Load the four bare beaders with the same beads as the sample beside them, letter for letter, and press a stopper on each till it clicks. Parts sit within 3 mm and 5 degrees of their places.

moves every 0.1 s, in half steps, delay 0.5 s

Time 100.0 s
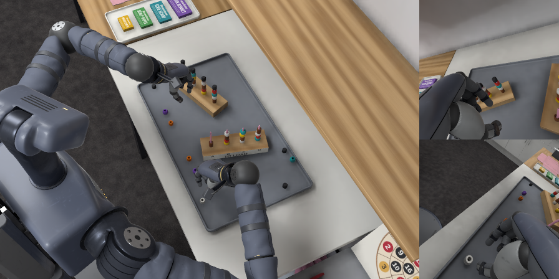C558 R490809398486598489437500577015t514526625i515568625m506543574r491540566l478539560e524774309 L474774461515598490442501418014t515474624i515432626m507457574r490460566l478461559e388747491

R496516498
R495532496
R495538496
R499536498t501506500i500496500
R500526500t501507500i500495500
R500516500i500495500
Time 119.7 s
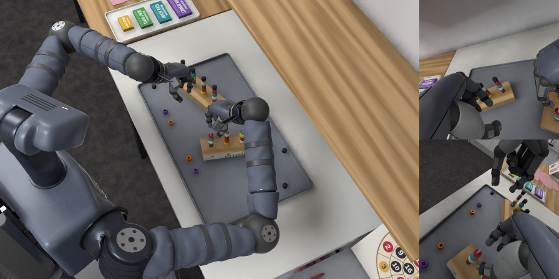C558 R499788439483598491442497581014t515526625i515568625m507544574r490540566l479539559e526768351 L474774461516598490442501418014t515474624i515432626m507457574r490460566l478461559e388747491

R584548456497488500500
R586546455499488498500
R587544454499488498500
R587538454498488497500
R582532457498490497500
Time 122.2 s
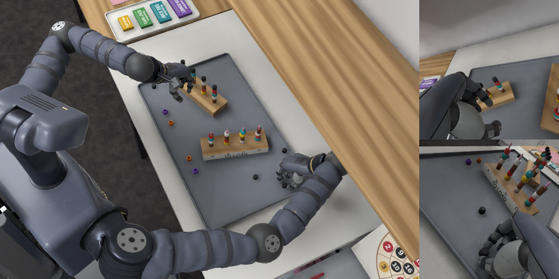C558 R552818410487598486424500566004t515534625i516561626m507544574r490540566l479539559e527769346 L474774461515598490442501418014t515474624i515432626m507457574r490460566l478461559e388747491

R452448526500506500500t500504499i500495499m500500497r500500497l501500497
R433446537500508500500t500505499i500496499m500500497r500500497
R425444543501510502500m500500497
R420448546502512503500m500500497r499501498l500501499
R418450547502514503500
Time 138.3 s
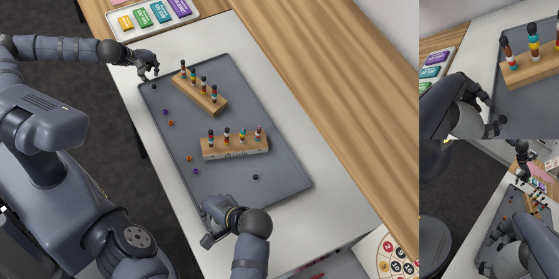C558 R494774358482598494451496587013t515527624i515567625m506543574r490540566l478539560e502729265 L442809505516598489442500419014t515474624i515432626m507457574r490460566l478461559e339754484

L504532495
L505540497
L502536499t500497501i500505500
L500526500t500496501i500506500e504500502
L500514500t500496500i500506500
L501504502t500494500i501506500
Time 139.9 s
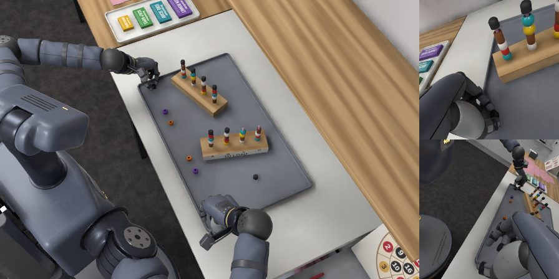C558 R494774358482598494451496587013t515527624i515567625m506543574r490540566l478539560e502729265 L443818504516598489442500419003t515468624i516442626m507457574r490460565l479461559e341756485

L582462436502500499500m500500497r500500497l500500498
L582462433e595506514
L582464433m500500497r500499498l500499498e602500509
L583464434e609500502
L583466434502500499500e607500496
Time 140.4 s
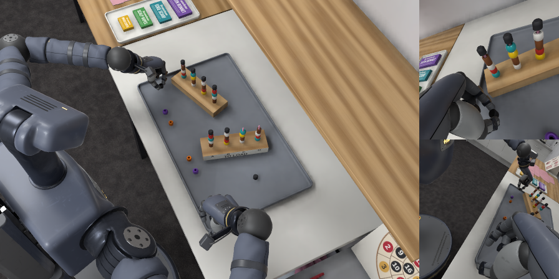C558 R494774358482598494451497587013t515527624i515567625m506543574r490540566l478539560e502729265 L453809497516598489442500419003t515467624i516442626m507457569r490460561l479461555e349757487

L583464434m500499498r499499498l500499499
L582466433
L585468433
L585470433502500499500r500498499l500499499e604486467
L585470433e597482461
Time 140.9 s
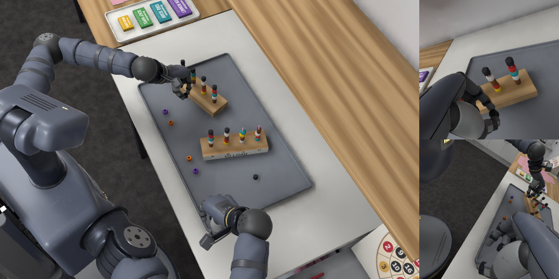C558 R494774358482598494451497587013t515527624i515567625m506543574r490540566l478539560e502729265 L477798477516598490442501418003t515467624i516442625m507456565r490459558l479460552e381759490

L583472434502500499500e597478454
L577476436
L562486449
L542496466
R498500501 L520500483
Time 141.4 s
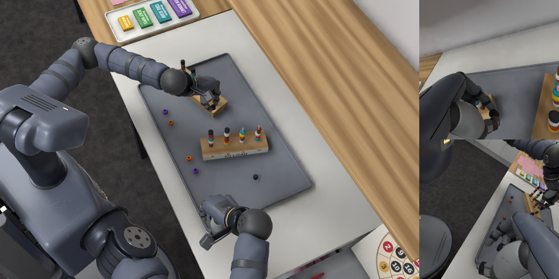C558 R494774358482598494451497587013t515527624i515567625m506543574r490540566l478539560e502728265 L500789460517598491442502418003t515467624i516442625m507455563r490458556l478458551e410756482

hold
hold
hold
hold
hold
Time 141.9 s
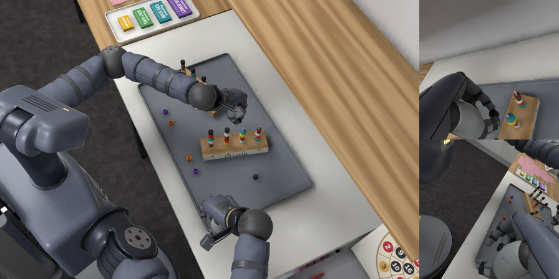C558 R494774358482598494451496587013t515527624i515567625m506543574r490540566l478539560e502729265 L516786446517598491442503419003t515467624i516442625m507455563r490457556l478458551e426753472

L501502502
hold
hold
hold
L505508494t502486496i502513495
L510516490i502514495
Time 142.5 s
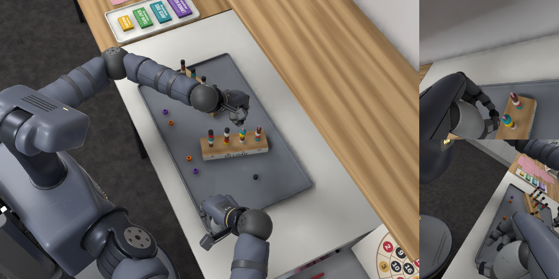C558 R494774358482598494451496587013t515527624i515567625m506543574r490540566l478539560e502729265 L517786446517598491442503418003t515467624i516442625m507455563r490457556l478458551e425754472

L509520491
L503518498
L500516500t502486495
L498514501
L498514501
L500514500
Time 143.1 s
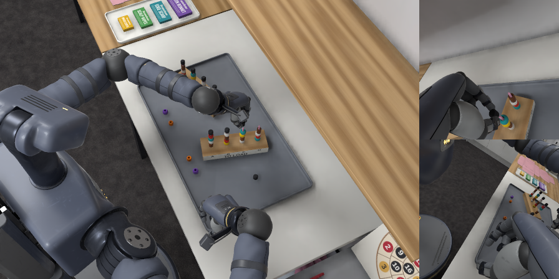C558 R494774358482598494451496587013t515527624i515567625m506543574r490540566l478539560e502729265 L518788445517598491442503419003t515467624i516442625m507455563r490457556l478458551e427755471

L500512500
L500510500
L500510500
L500512500
hold
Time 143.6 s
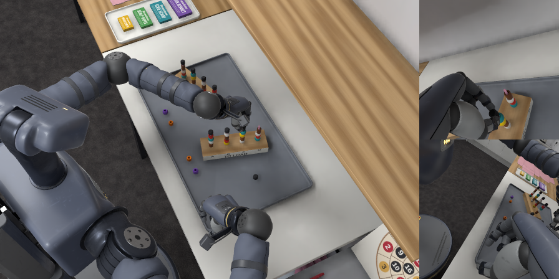C558 R494774358482598494451496587013t515527624i515567625m506543574r490540566l478539560e502729265 L518792445517598491442503419003t515466624i516442625m507455563r490457556l478458551e426757470

hold
L500504500
L500498500
L500496500e500488503
L500496500e500488503
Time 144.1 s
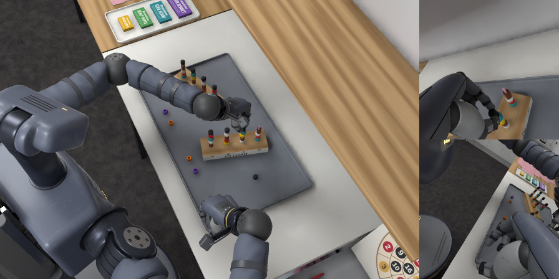C558 R494774358482598494451496587013t515527624i515567625m506543574r490540566l478539560e502729265 L518793445518598492442503419002t515466624i516442625m507455563r490457556l478458551e426758470

Le498496501
hold
hold
hold
Lt501493498i501508497
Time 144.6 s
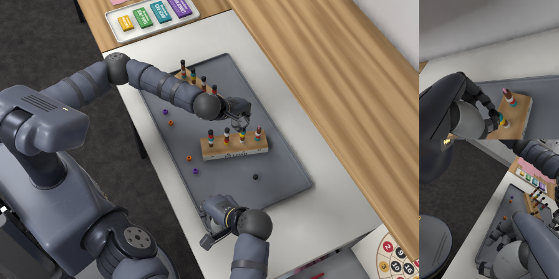C558 R494774358482598494451496587013t515527624i515567625m506543574r490540566l478539560e502729265 L518793445517598491442503419003t515466624i516442626m507455563r490457556l478458551e426756471

Lt500501500i500501500
Lt500501500i500498500
L500500500t500502500i500497500
Lt500503500i499496500
Lt500506500i499493500m500500502r500501502l500501501
Lm500501505r500503503l501503503
Lt500503500m500501504r500502506l500501504
L498496501m499501507r500501504l501502504
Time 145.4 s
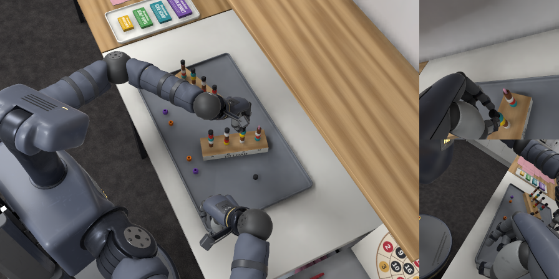C558 R494774358482598494451496587013t515527624i515567625m506543574r490540566l478539560e502728265 L518792445517598491442503419006t515468624i516440626m507455563r490457556l478458551e426756471

L499480498r500500503l501501506
L501462494m500500505r500500502l501501504
L508466477500502500500r500500502
L515486458500504500500m500500502r500500502l500500501
L523512438498504501500r500500502l500500501
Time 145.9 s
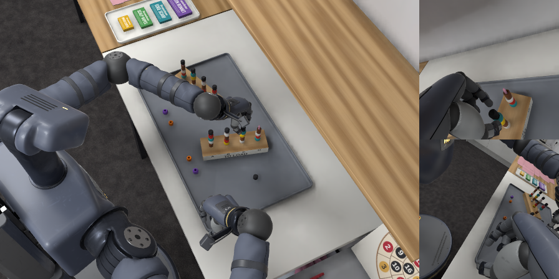C558 R494774358482598494451496587013t515527624i515567625m506543574r490540566l478539560e502728265 L518792445517598491442503419014t515474624i515433626m507457568r490459561l478460555e426756471

L527534427498506501500r500500502
L528550425498506501500m500499501r500500502e536506458
L524558430498506501500e531494464
L520562442498506501500
L517566454498506501500
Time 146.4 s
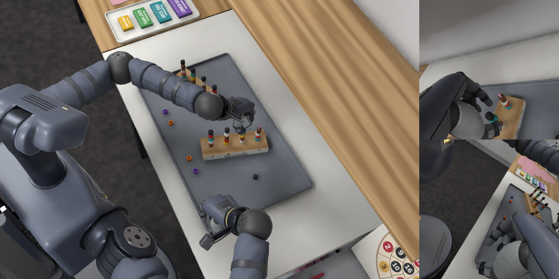C558 R494774358482598494451497587013t515527624i515567625m506543574r490540566l478539560e502728265 L520787439517598491441503420014t515474624i515432626m506457573r490460564l479461559e430754468

L509558472
L505542487
L502520496
L499506498
hold
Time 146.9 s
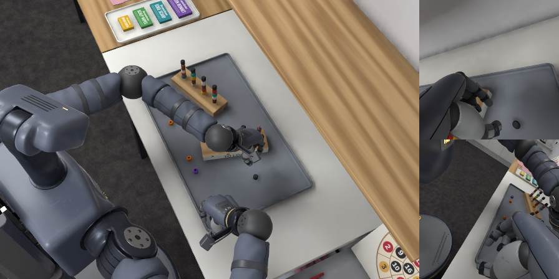C558 R494774358482598494451496587013t515527624i515567625m506543574r490540566l478539560e502729265 L527803419515598488436500423015t515474624i515432626m506456574r490460566l479461559e439758455

hold
L503518498
L505534497
L502540496e500514493
L502534499t500497501i500506500
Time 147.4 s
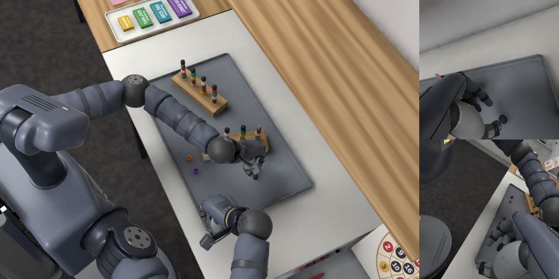C558 R494774358482598494451496587013t515527624i515567625m506543574r490540566l478539560e502729265 L528809418515598488436500424015t515474624i515432626m506456574r490460566l479461559e440761453

L500526500t500496501
L500514500t500495500i501507500
L500506500t500494500i501507500
Lt500494500i501507500
L498500501t500495500i501507500
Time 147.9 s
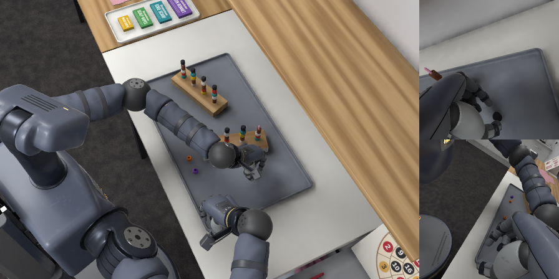C558 R494774358482598494451496587013t515527624i515567625m506543574r490540566l478539560e502729265 L529816417515598488436500424015t515474624i515432626m506456574r490460566l479461559e440764452

Lt500496499i500505499
L500500503t500493497i501509496m500500498r500500499l500500499
L500488500t501488496i502512495m500500497r500500497l501500497
L500470503t501490497i502509497m500500497
L500448510t501493498i501505498m500500497r500500497
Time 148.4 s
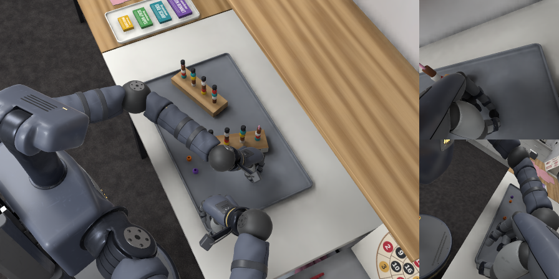C558 R494774358482598494451496587013t515527624i515567625m506543574r490540566l478539560e502729265 L529818417515598488436500424004t515468625i516441627m506456574r490460566l479461559e440766451

L500430524500498500500t501494498m500500497r500500497l500500498
L500420542500496500500m500500497e496456525
L500418556502494499500m500500497r500499498l500499498e490448531
L499424569503494498500e488436535
L500430573502494499500e480436538
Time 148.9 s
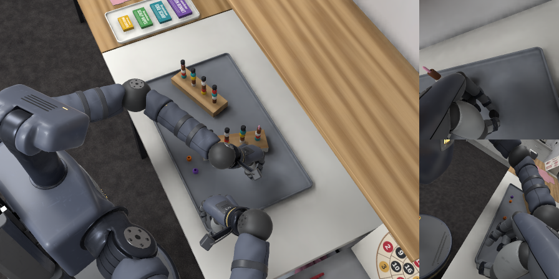C558 R494774358482598494451496587013t515527624i515567625m506543574r490540566l478539560e502729265 L529814417515598488436500423004t515468625i516443626m506456572r490460563l479461557e440764452

L499440579502494499500
L500452580502494499500
L501474568
L500492549
L500500524
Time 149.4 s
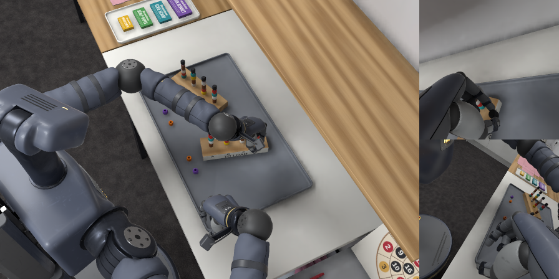C558 R494774358482598494451496587013t515527624i515567625m506543574r490540566l478539560e502728265 L529794431516598490439502421004t515468624i516442625m506456567r490459560l479460554e438752459

L500500507
hold
L500500500502498499500
hold
L500500500500500500500
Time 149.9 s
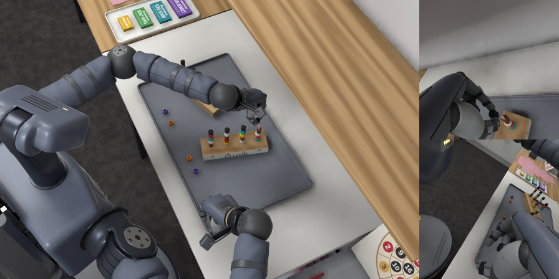C558 R494774358482598494451496587013t515527624i515567625m506543574r490540566l478539560e502729265 L529785449517598491442503419004t515468624i516442625m506456567r490459560l479460554e432745467

L500502500t502493498
L505508494i501507498m500500499r500499499l500499499
L512516489
L509520491m500500498r499499498
L503520498
L500516500
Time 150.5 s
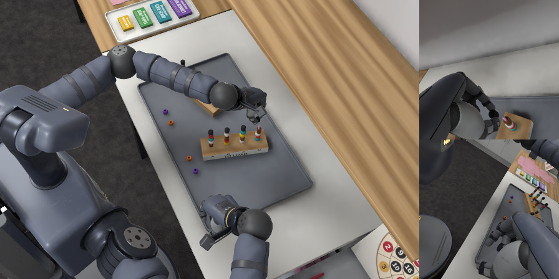C558 R494774358482598494451496587013t515527624i515567625m506543574r490540566l478539560e502729265 L529786449518598492442504418004t515468624i516442625m506456567r490459560l479460554e432745467

L498514501
L500514500
L500514500
L500512500
L500510500e500496500
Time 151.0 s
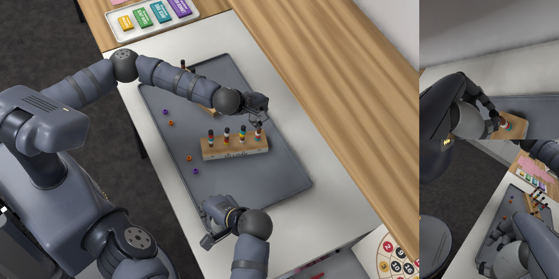C558 R494774358482598494451496587013t515527624i515567625m506543574r490540566l478539560e502729265 L531790447517598492442503419004t515468624i516442626m507456566r490458558l478459553e434748465

L500510500t501492498i501508497l500500499e502496499
L500508500t501490498i501510497m500500499r500499499
Lt501489497i501511496m500499498r500499498l500499498
R500500500 Lt502487497i502512496
L500502500t502486496i502513495
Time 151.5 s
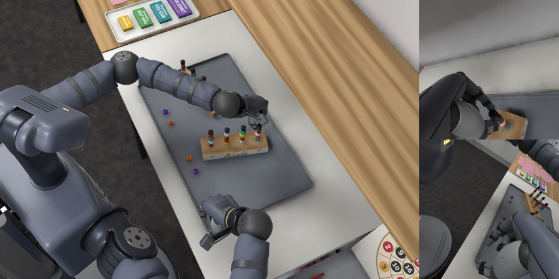C558 R494774358482598494451496587013t515527624i515567625m506543574r490540566l478539560e502729265 L531793447518598492442504419004t515467624i516442626m507456565r490458558l478459553e434749465

L500496500i502514495m500500499r500500499
L500494500
L500492500t502488496i502512496
Lt501492498i501508498
Lt502491497i502509497
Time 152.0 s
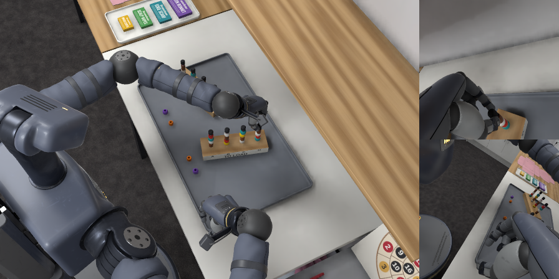C558 R493774358482598494451496587013t515527624i515567625m506543574r490540566l478539560e502729265 L531793447518598492442504419003t515467624i516443625m507455564r490457556l478458551e434749465

Lt502489497i502511496
Lt502487496i502513495
Lt502485496i502513495
Lt502488497i502510497
L499498498t501496499i501503499
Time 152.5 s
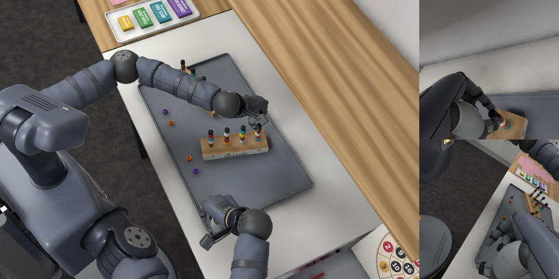C558 R494774358482598494451496587013t515527624i515567625m506543574r490540566l478539560e502729265 L531793447517598492442503419004t515468624i516443626m507455563r490457556l478458551e434748465

L500500500t500501500i500499500
L500502500t500503500i500498500
Lt500503500i500497500
Lt500504500i499496500
Lt500504500i499492500m500502503r500502503l501502502
Lt500502500m500501503r500502506l500501503
Lm500501507r500500505l501502506
L497496500r500500503l500501503
L497478500r500500502l501502503
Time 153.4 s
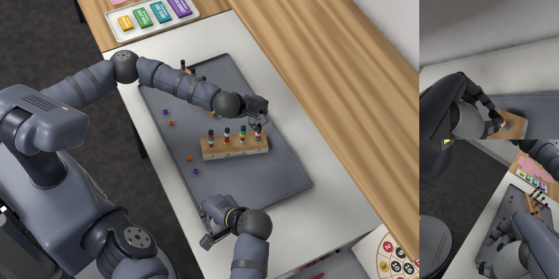C558 R494774358482598494451496587013t515527624i515567625m506543574r490540566l478539560e502729265 L531793447518598492442504419008t515471625i516441626m507455563r490457556l478458551e434749465

L497458495t500502500i500498500m500500502r500500502l501501503
L485444479t500511500i500489500m500500502r500500502
L470442457t500519500i500481500r500500502
L458450439t500525500i499476500m499500502e498470504
L451458429t501524500i500476499m499500503r500501501
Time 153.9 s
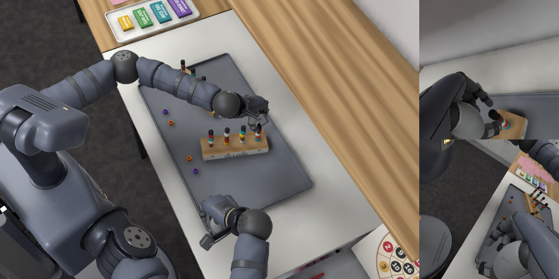C558 R494774358482598494451496587013t515527624i515567625m506543574r490540566l478539560e502729265 L531792447517598492442503419014t515474625i515433626m507457570r490459562l478460556e434748465

L449466423t500519499i500483498m500500502r500501501
L448470422t500513498i500488498
L447476420r500500501l500500501e511486488
L447480420i500497499e511466485
L448484422e511440480
